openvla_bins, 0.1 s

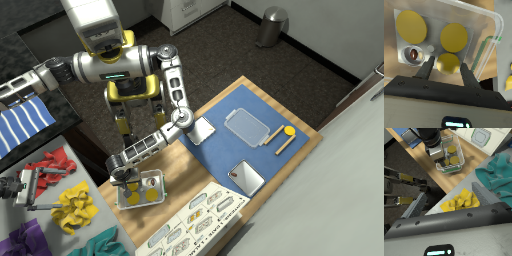R -477 219 747, 70 22 68, 16 88 -45, 110. L -262 249 907, 3 56 83, -99 15 -7, 63. Base. Camera 960, -1 -45 -89

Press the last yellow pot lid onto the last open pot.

128 128 128 128 128 128 255 128 128 128 128 128 128 145 128 128 128
